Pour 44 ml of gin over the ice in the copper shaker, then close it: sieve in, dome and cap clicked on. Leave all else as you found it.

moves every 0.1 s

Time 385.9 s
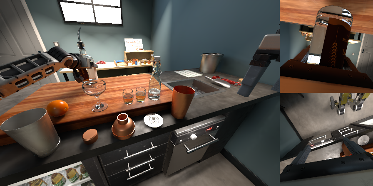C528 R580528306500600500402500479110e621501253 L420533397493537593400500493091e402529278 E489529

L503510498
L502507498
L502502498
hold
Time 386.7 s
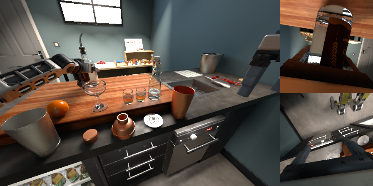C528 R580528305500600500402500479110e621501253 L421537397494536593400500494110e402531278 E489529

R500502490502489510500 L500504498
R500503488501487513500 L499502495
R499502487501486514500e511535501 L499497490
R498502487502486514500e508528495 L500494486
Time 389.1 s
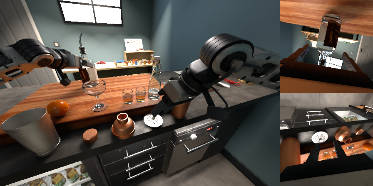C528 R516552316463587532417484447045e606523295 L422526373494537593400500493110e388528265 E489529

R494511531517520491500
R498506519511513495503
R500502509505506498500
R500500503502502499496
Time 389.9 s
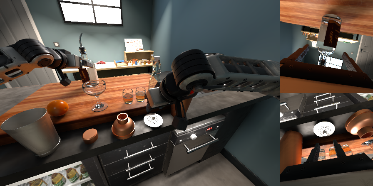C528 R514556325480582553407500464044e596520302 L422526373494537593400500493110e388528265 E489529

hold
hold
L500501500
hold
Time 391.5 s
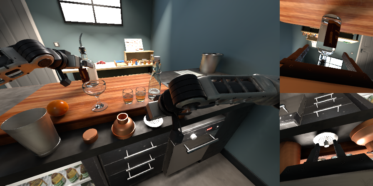C528 R514567325480582553407500464044e597526303 L422526374494537593400500493110e388528265 E489529

hold
R500500500499500500464
hold
hold
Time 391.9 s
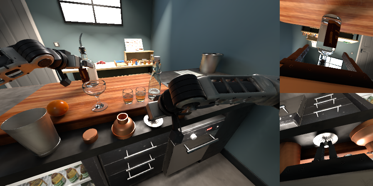C528 R514567325480583552407500464014e597526303 L422526374494537593400500493110e388528265 E489529

hold
R500498500
R500490500
R500479500
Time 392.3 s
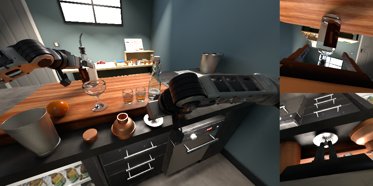C528 R514565325480583552407500464013e597525303 L422526374494537593400500493110e388528265 E489529

R502467501e501482496
R504458502e501478494
R507453503501501500500e502479493
R510452504501502500500e503481492
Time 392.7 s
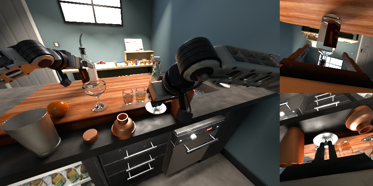C528 R516549325480583553406500465013e597517301 L422526374494537593400500493110e388528265 E489529

R516454506500502500500
R521456507500502500500
R527461510500502500500
R532467512500502500500
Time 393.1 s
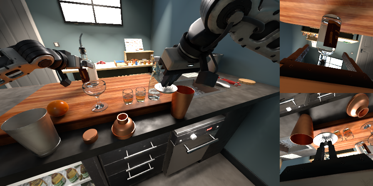C528 R525529329481583553405500467013e601512296 L422526374494537593400500493110e388528265 E489529

R537478513500502500500
R537490513
R532505512
R523517509
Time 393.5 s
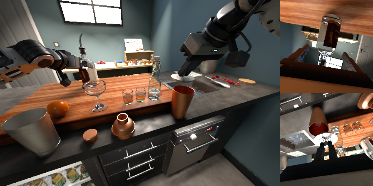C528 R540524334482583553405499469013e610516289 L422526374494537593400500493110e388528265 E489529

R513522505500501499500
R505521502
R500513500
hold
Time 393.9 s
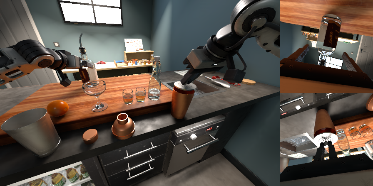C528 R543532336483583554405500470013e613521286 L422526374494537593400500493110e388528265 E489529

R500500500
hold
hold
R500501499
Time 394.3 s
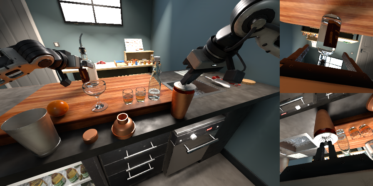C528 R543533336483583554405500470013e613521286 L422526374494537593400500493110e388528265 E489529

R500502499
R500505499
R500507500
R500508500
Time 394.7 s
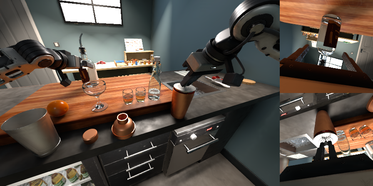C528 R543535335483583554405500470013e614522286 L422526374494537593400500493110e388528265 E489529

R500508500
R500505500
hold
hold
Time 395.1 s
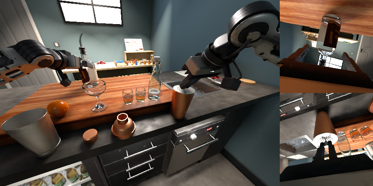C528 R543537335483583554405500470013e614523285 L422526374494537593400500493110e388528265 E489529

R500500500500500500530
hold
hold
hold
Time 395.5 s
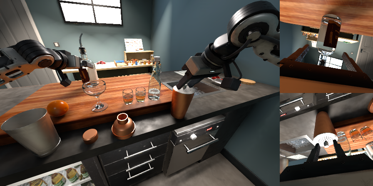C528 R543537335483583554405500470043e614523285 L422526374494537593400500493110e388528265 E489529

R500495500
R499486500e497490501
R493477497500499500500e492486506
R482472493500498500500e485484514
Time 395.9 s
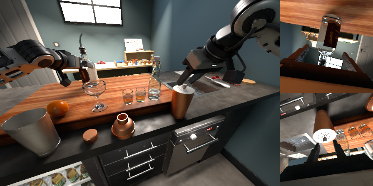C528 R542531335483583554405500469043e613519286 L422526374494537593400500493110e388528265 E489529

R468476489500496500504e478480519
R457483486500495500500e473478521
R451492483500494500507e469480521
R449499482500493500500e467483520
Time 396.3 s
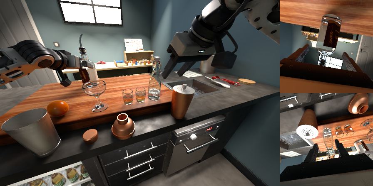C528 R525523329479583552407500462054e601510295 L422526374494537593400500493110e388528265 E489529

R449506482500492500506e467486519
R449512482500492501500
R451518483500492501507
R454523484500492500500
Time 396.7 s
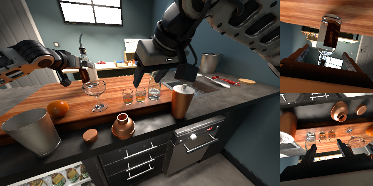C528 R503528321473583549412500452067e585506303 L422526374494537593400500493110e388528265 E489529

R458529485500493500500
R463535487500494501500
R472535490500496501500
R483529493500498500500
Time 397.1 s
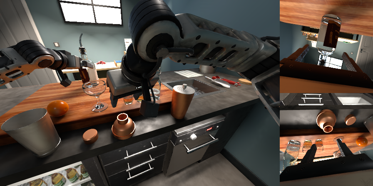C528 R487542315469583547417500445067e572508309 L422526374494537593400500493110e388528265 E489529

R491519496
R497508499500499500500
hold
R500500500
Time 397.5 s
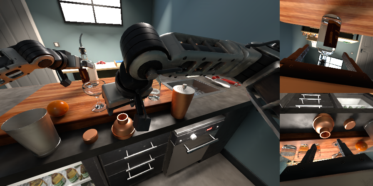C528 R484547314469583547417500444067e570510311 L422526374494537593400500493110e388528265 E489529

hold
R500503500
R500509500
R500515500
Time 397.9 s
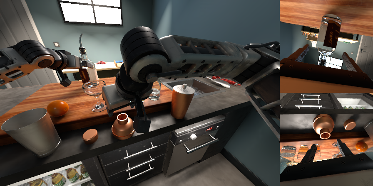C528 R484548314468583547417500444067e570511311 L422526374494537593400500493110e388528265 E489529

R500520500
R500520500e501506502
R500518500
R500512500
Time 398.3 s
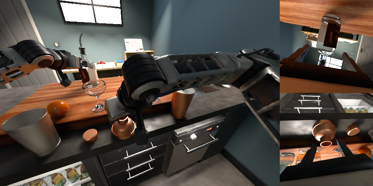C528 R484558314468583547417500444067e570514312 L422526374494537593400500493110e388528265 E489529

hold
hold
R500500500500500500461
R500500500
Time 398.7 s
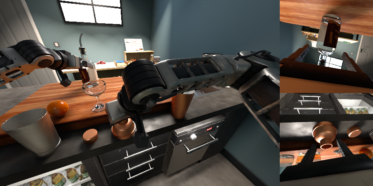C528 R484559314468583547417500444066e570515312 L422526374494537593400500493110e388528265 E489529

hold
hold
R500498500
R502488500
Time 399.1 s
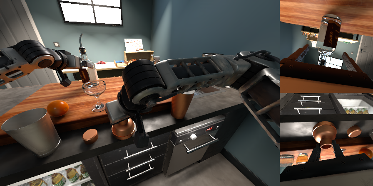C528 R484559314468583546417500444037e570515312 L422526374494537593400500493110e388528265 E489529

R504476501
R510463504500502500500
R516455506500503500500
R523452508500505500500
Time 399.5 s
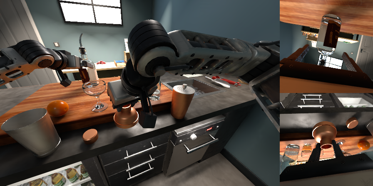C528 R487547315469583547416500445037e574509309 L422526374494537593400500493110e388528265 E489529

R528454510500506500500
R533458512500507500500
R537462514501507500500
R541466515501508500500
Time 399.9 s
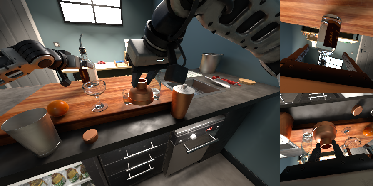C528 R503525321474583550411500454037e584504303 L422526374494537593400500493110e388528265 E489529

R544470516500508500500
R546475517500508500500e527501483
R548481518500507500500e528504482
R551489518500507499500
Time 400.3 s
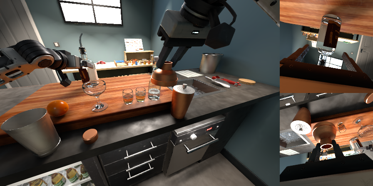C528 R523514328479583553407499464037e597505296 L422526374494537593400500493110e388528265 E489529

R550497518500506499500
R542509515
R532520511
R518525506501501500500
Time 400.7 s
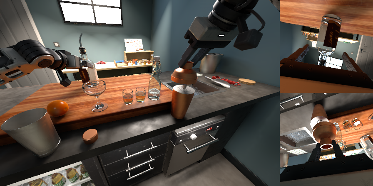C528 R541517335483583553405500469037e608513289 L422526374494537593400500493110e388528265 E489529

R507524502
R501514501500500500500
R500504500
hold
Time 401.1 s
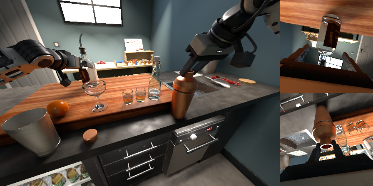C528 R543524335483582554405500470037e611517287 L422526374494537593400500493110e388528265 E489529

hold
R500501500
R500502500
R500504500
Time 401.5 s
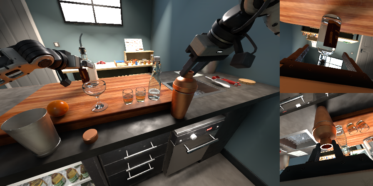C528 R543524335483582554405500470037e611517287 L422526374494537593400500493110e388528265 E489529

R500506500
R500507500
R500506500
hold
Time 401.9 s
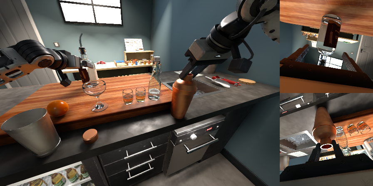C528 R543527335483582554405500470037e612518287 L422526374494537593400500493110e388528265 E489529

hold
hold
R500503500
R500506500
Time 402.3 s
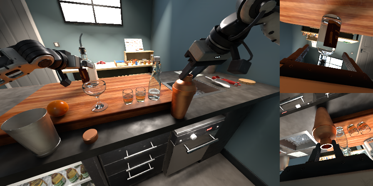C528 R543528335483582554405500470037e612519287 L422526374494537593400500493110e388528265 E489529

R500507500
R500508499
R500510500
R500512500
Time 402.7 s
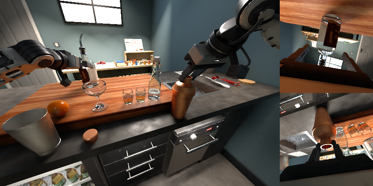C528 R543529336482581556405500470037e613520286 L422526374494537593400500493110e388528265 E489529

R500512500
hold
hold
R500506500
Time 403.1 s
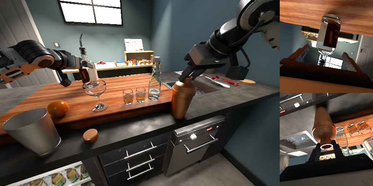C528 R543529336482581556405500470037e613520286 L422526374494537593400500493110e388528265 E489529

R500502500496500499531
R500501500
R500499499
hold
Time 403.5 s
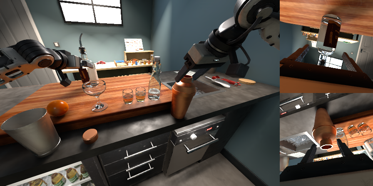C528 R543529335483583554405500470068e612519287 L422526374494537593400500493110e388528265 E489529

R500498500500500500500
R500490501
R498480500e494488503
R488473496500499500500
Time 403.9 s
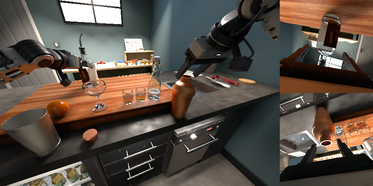C528 R543524335483583554405500470068e611517287 L422526374494537593400500493110e388528265 E489529

R477471492500498500500
R464479488500496500500
R454489484500495500504
R450498482500494500500
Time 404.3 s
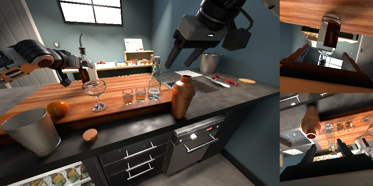C528 R528515330480583553406500465071e600508294 L422526374494537593400500493110e388528265 E489529

R449506482500493500500e470484515
R450512483500492500500
R451514483500492500500
R451517483500492500500
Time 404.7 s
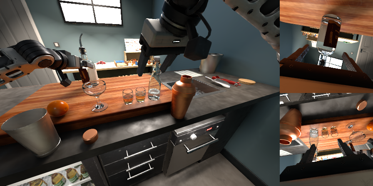C528 R506519322475583550411500455072e586502301 L422526374494537593400500493110e388528265 E489529

R452520483500491501500
R453523483500491501500
R455524484500491500505
R456526484500492500500e465501509
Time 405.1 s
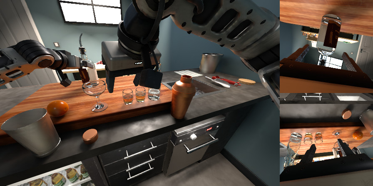C528 R485529314469583546418500443072e570502307 L422526374494537593400500493110e388528265 E489529

R457528484500492501503e465503507
R459531485500493501500e465507507
R461534487500493500500
R464537488500494500500
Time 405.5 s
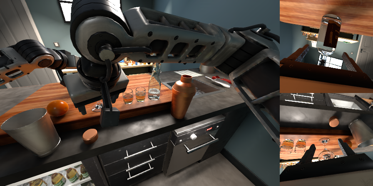C528 R467543308464583543424500435075e554504310 L422526374494537593400500493110e388528265 E489529

R470539489500495501500
R480534493500497501500
R489525496
R496514498
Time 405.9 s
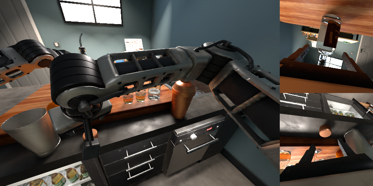C528 R458557304461583541427500431075e544510312 L422526374494537593400500493110e388528265 E489529

hold
hold
hold
R500506500
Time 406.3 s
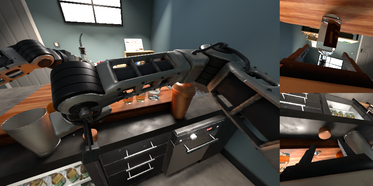C528 R457559304461582541427500431075e544511312 L422526374494537593400500493110e388528265 E489529

R500513500
R500518500
R500520500
R499518500
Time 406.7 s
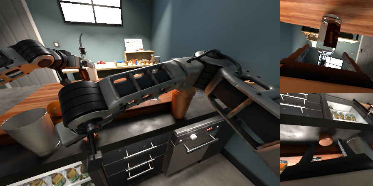C528 R457567304461583541427500431075e543514313 L422526374494537593400500493110e388528265 E489529

R500515500
R500508500
hold
hold
R500500500500500500461
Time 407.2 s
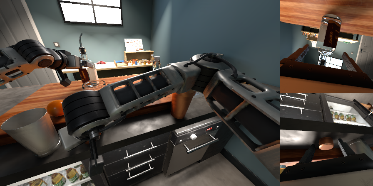C528 R457570304461582541427500431075e543516313 L422526374494537593400500493110e388528265 E489529

hold
hold
hold
R501498500
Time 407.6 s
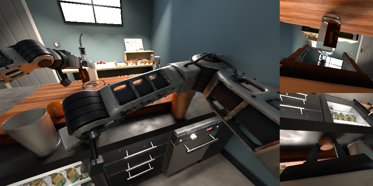C528 R457570304461582541427500431045e543516313 L422526374494537593400500493110e388528265 E489529

R502489500
R504478501
R510466504
R516458506500502500500
